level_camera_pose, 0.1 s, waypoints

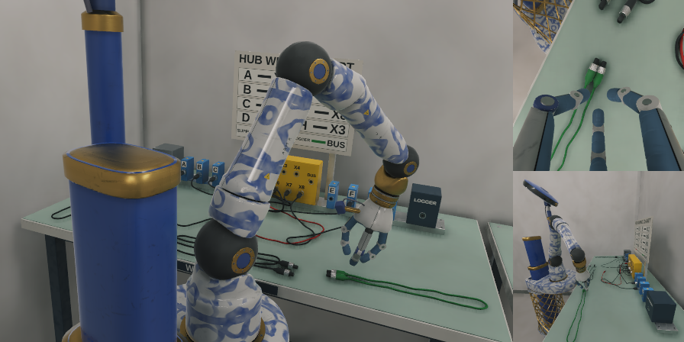R 262 485 900, -24 97 9, 33 0 94, 29, tips 0 -22 146, 19 11 147, -19 11 146. Base. Camera 545, 2 31 95, 100 -6 0
R566621475476597509533500594029t500500500i500500500m500500500 B500500500

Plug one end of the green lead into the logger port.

R563623477475597507526500597029t500499500
